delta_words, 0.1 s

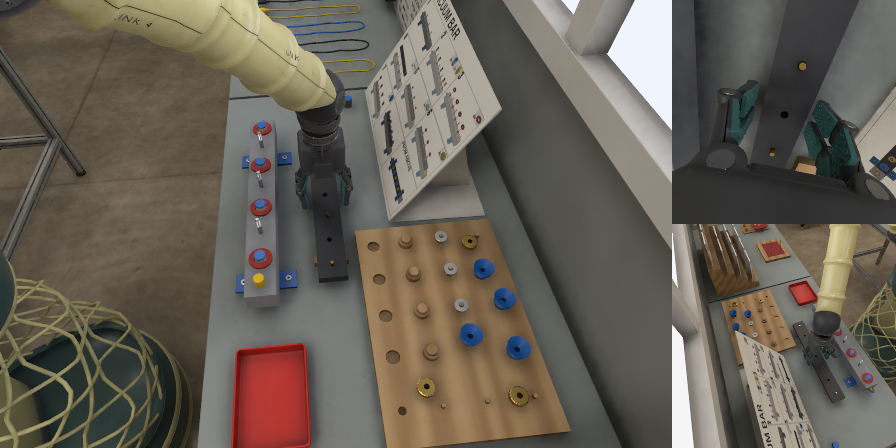R -40 650 570, 0 100 0, 100 0 9, 68. Camera 668, -2 80 60, 100 3 0

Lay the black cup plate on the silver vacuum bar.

R left 1 up 1 tipaway 0
